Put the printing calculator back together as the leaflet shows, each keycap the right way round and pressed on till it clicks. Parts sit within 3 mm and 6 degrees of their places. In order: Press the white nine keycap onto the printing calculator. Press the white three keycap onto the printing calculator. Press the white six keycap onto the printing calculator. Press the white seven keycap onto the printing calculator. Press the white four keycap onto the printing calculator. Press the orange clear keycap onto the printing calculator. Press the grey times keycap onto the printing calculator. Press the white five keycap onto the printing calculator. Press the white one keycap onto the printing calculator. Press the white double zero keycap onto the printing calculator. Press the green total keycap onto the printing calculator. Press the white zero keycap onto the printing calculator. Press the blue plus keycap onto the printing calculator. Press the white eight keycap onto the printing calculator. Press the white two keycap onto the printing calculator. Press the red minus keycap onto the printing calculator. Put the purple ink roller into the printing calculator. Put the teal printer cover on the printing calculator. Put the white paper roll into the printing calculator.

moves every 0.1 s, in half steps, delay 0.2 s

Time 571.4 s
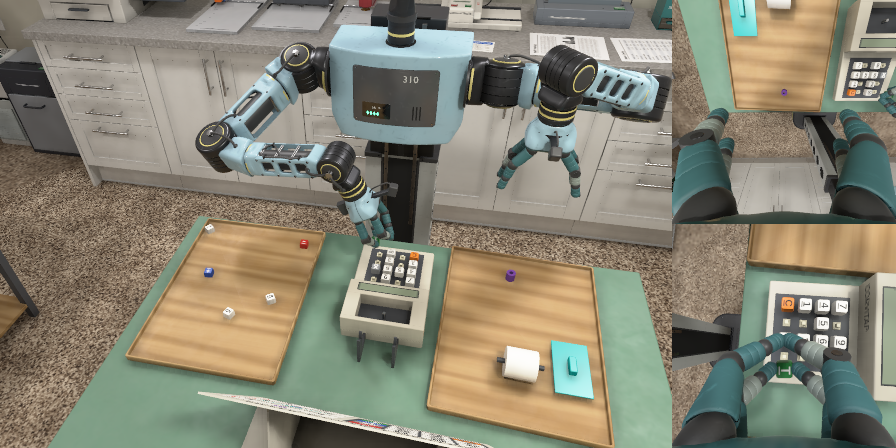C541 R524710472544590492483500401000t519494629i519505630m481515631r481485631e431671508 L594657451500600501402500522111t519566631i519434631m481434631r481566631e650635491

hold
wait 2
R499500502
hold
R499500502
hold
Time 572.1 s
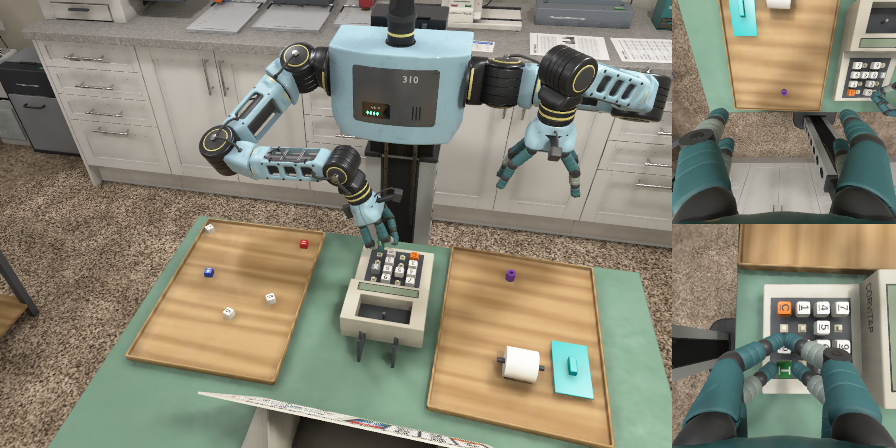C541 R525712471544590491480500402000t519494629i519505630m481515631r481485631e432672508 L593657451500600501402500522111t519566631i519434631m481434631r481566631e650635491

hold
R499504502
R498510503
R498512503
R498512503
R499508502
R499506502e498496499
hold
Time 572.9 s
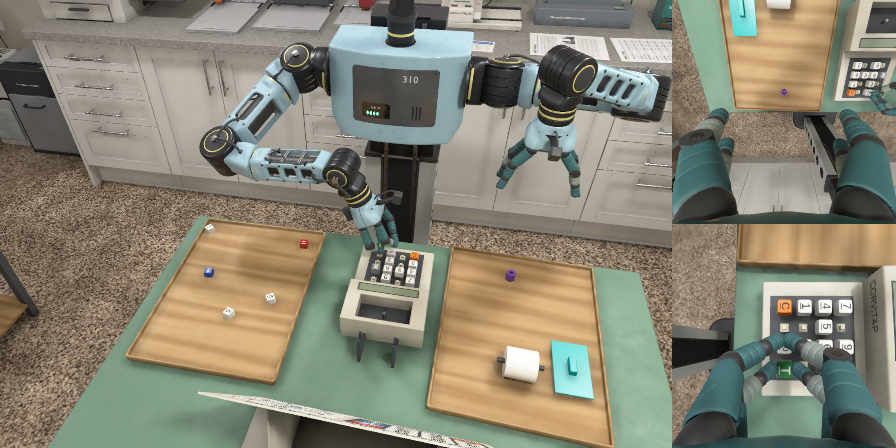C541 R525714471544590491480500402000t519494629i519505630m481515631r481485631e432673509 L593657451500600501402500522111t519566631i519434631m481434631r481566631e650635491

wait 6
R498498503
hold
hold
hold
hold
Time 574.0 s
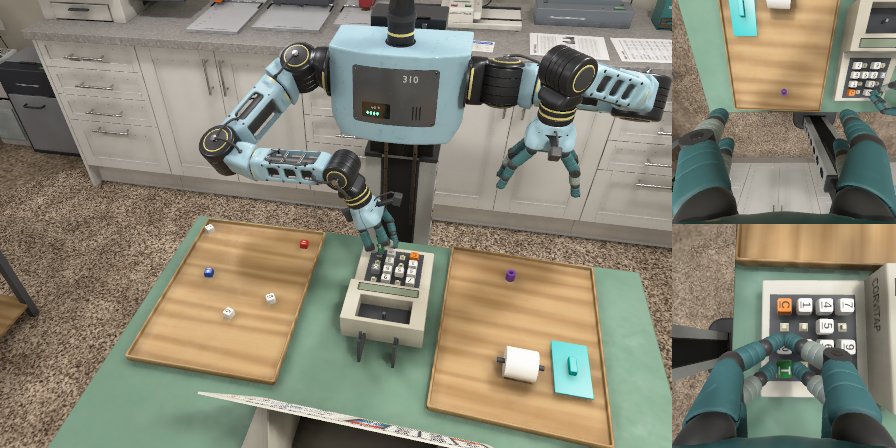C541 R525714471544590491480500402000t519494629i519505630m481515631r481485631e432672509 L593657451500600501402500522111t519566631i519434631m481434631r481566631e650635491

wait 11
R498502503
hold
R498504503
hold
R499502502
R499502502
hold
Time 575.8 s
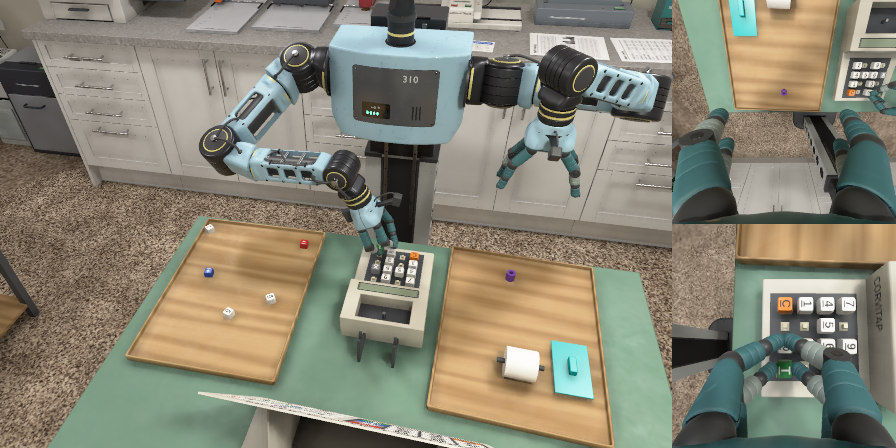C541 R524715472544590491480500402000t519494629i519505630m481515631r481485631e432672509 L593657451500600501402500522111t519566631i519434631m481434631r481566631e650635491

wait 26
R499500502
R499502502
R499504502
R499504502
R499504502
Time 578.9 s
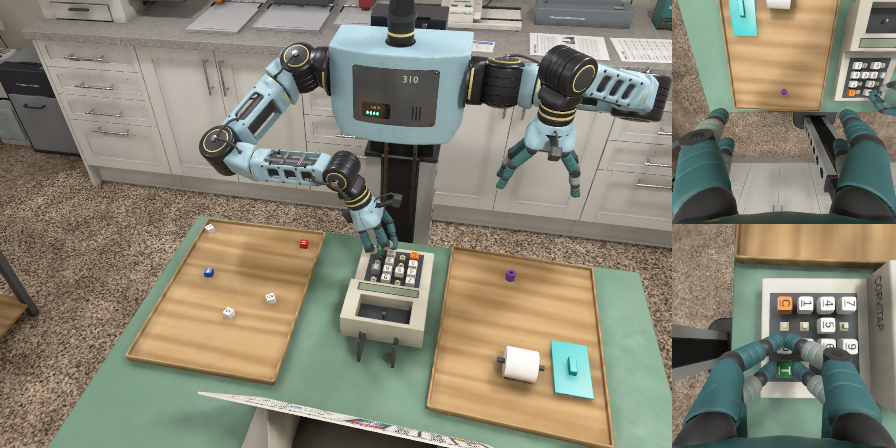C541 R524715472544590491480500402000t519494629i519505630m481515631r481485631e432672509 L593657451500600501402500522111t519566631i519434631m481434631r481566631e650635491

R499504502
hold
hold
hold
hold
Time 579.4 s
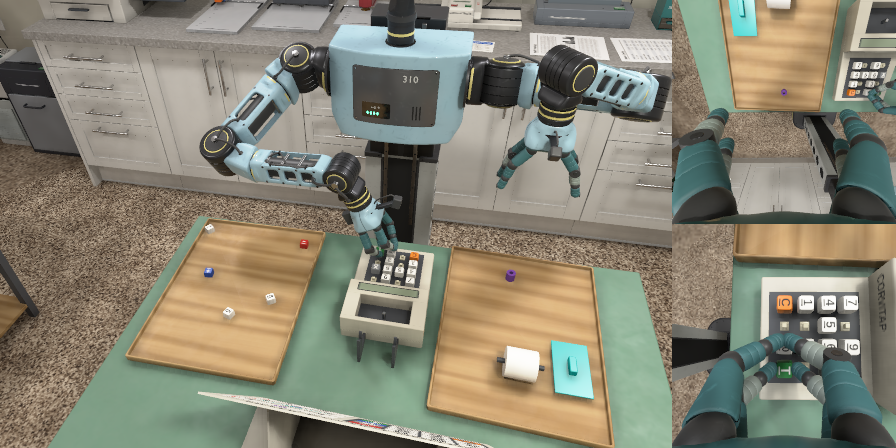C541 R525716471544590491480500402000t519494629i519505630m481515631r481485631e432673509 L593657451500600501402500522111t519566631i519434631m481434631r481566631e650635491

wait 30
R498502503
R498506503
R498508503
R498508503
R498508503
R499506502
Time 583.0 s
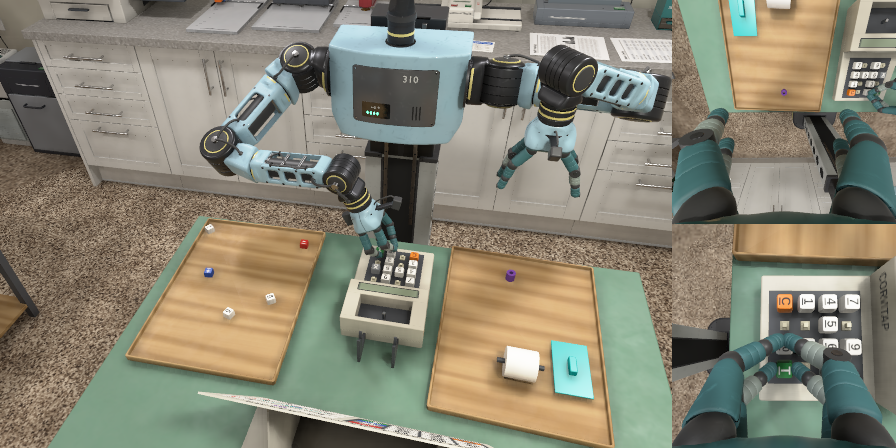C541 R524717472544590491480500402000t519494629i519505630m481515631r481485631e432673510 L593657451500600501402500522111t519566631i519434631m481434631r481566631e650635491

hold
R499504502
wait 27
R498500503t500505498i500492496m500489496r500511496
R499498502t500503499i500494497m500491497r500509497
R499494502t500502500i500496498m500493498r500507498
R499490502t500502500i500497499m500494498r500506498
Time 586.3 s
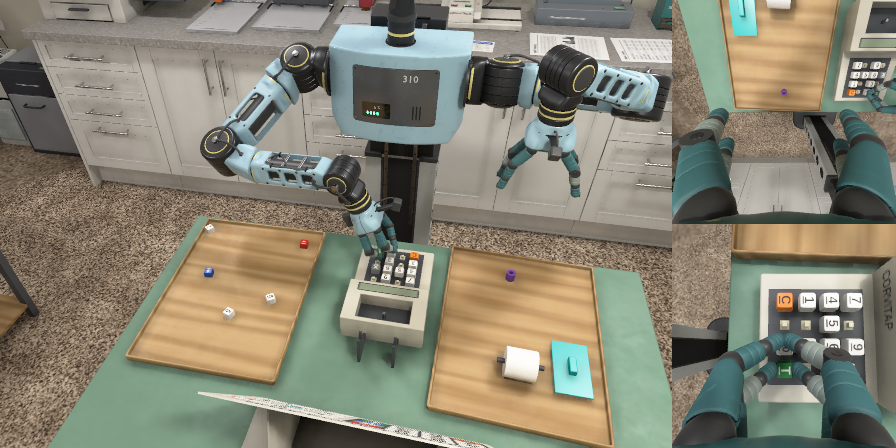C541 R524718472543590491480500402000t519494630i519506630m481516631r481485631e432673510 L593657451500600501402500522111t519566631i519434631m481434631r481566631e650635491

R498488503t500501500m500495499r500505498
R498488503i500498499
R499488502m500496498r500504498
R499488502i500498499m500496498
Rt500501499i500498499m500496499r500503499
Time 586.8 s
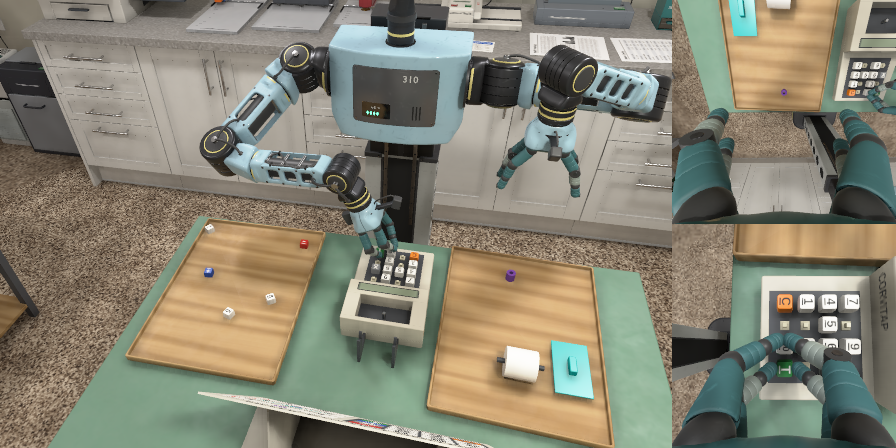C541 R524716472544590491480500402000t519493631i519507630m481516631r481485631e432673509 L593657451500600501402500522111t519566631i519434631m481434631r481566631e650635491

Rm500498499
Rt500501500m500498500r500502500
hold
Rm500499500
Rm500499500
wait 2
R499496502i500499500
R499492502t500497500i500503500m500501500r500499500
R499482502500502500500t500487501i500513501m500508501r500492501
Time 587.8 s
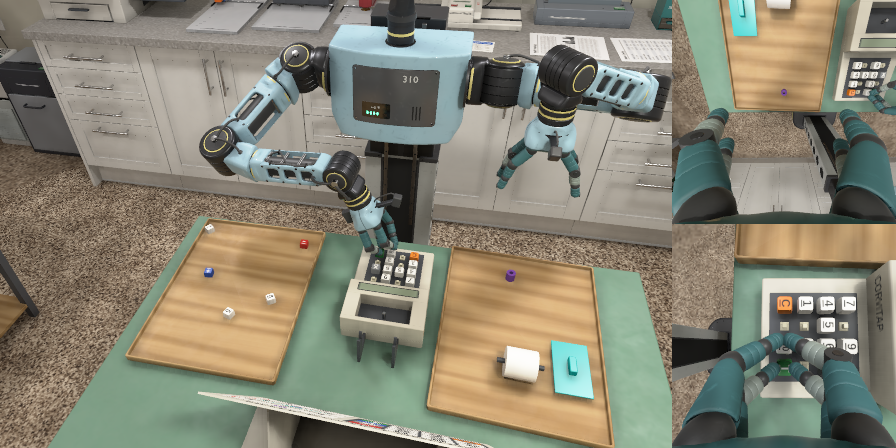C541 R524715471544590491480500402000t519493631i519507630m481513630r481488630e432672509 L593657451500600501402500522111t519566631i519434631m481434631r481566631e650635491

R496472502500506500500t500486501i500515501m500509501r500490501
R489464498500516500500t500489500
R479460492500526500500i500506500r500496500
R462464482500536500500
R445470474500542500500
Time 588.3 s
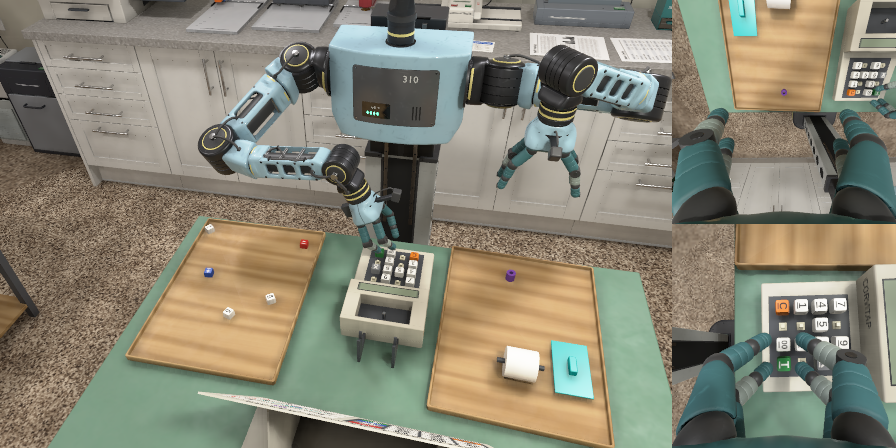C541 R523710471543590488473500404027t519478631i519521631m481521631r481478631e431671509 L593657451500600501402500522111t519566631i519434631m481434631r481566631e650635491

R427482466500546500500
R418492462498548499500
R413498459498548499500
R410502460500550500500
R408502459499550502500e466480538
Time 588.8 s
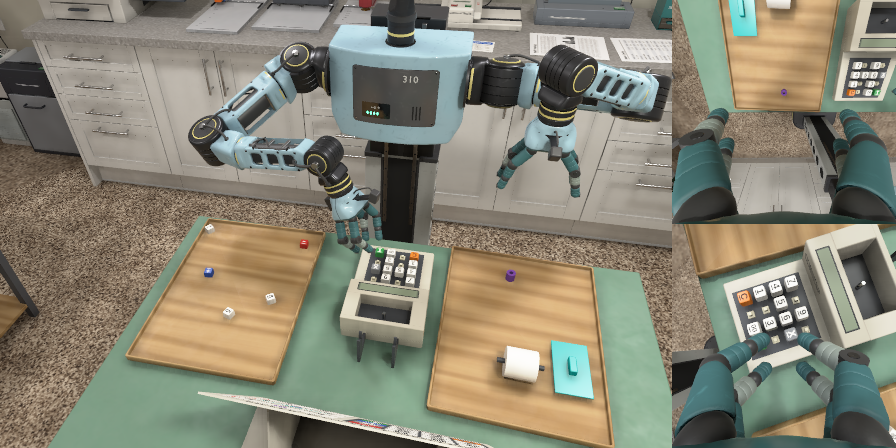C541 R509706464537589475444500417028t519478631i519522631m481522631r481478631e423668516 L593657451500600501402500522111t519566631i519434631m481434631r481566631e650635491

R405502460499548502500
R405502460499548502500
R407502461500548500500
R408502459500550500500
R407502456499550502500
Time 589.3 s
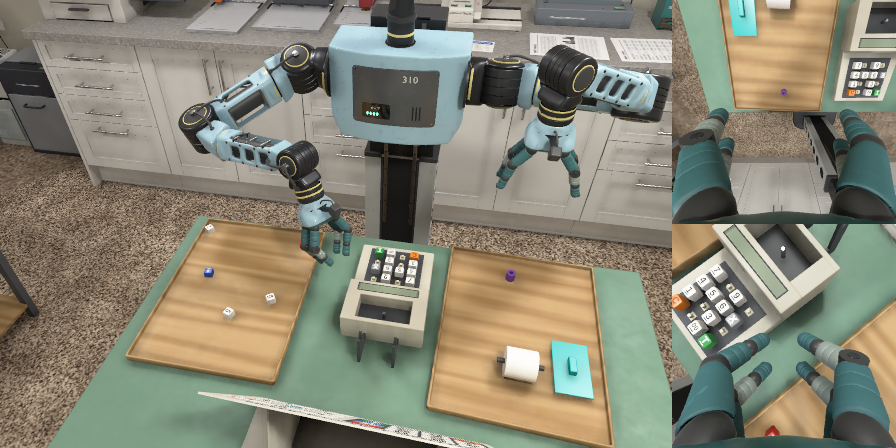C541 R490707455527589464419500441028t519478631i519522631m481522631r481478631e417664524 L593657451500600501402500522111t519566631i519434631m481434631r481566631e650635491

R407502456499548502500
R405502457499548502500
R405500460499548502500
R405498460500550500500
R406500462499550502500
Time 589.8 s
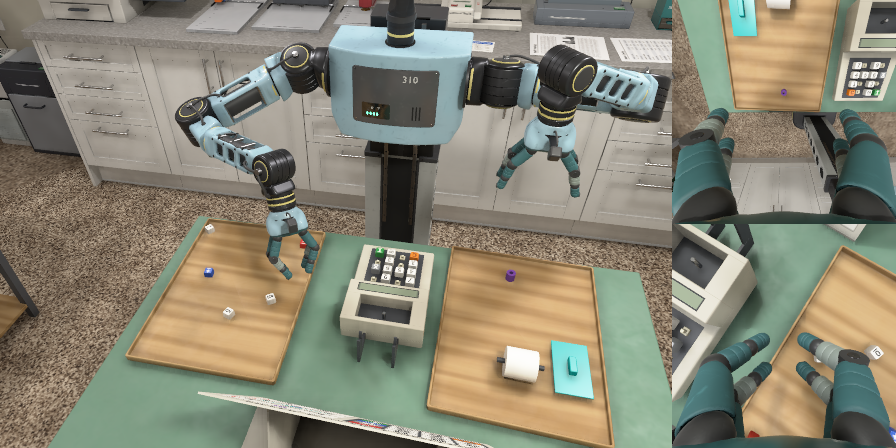C541 R471707445513590457404500471028t519478631i519522631m481522631r481478631e415663528 L593657451500600501402500522111t519566631i519434631m481434631r481566631e650635491

R406502462499550502500
R408504463499548502500e500494496
R409504464499548502500e501494491
R416508466499548502500
R423514468499550502500
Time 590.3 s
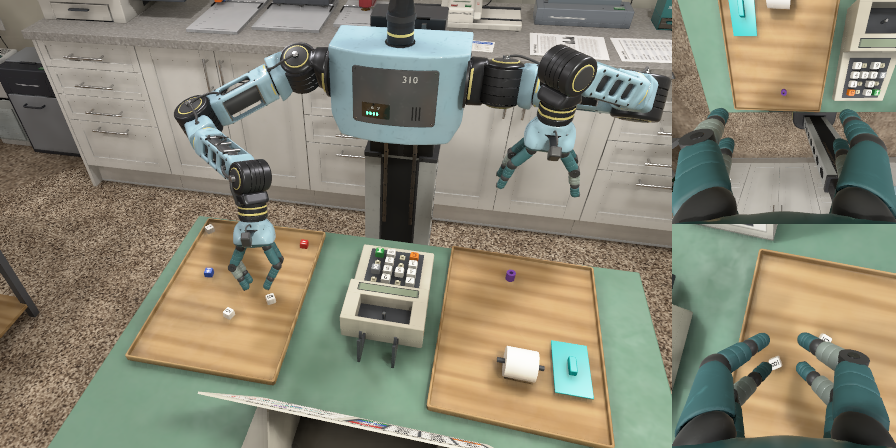C541 R451708437497590456400500506028t519478631i519522631m481522631r481478631e415662528 L593657451500600501402500522111t519566631i519434631m481434631r481566631e650635491

R437520474499550502500
R449524481497548501500
R461528488497542501500
R471528494499536502500
R481522496500526500500
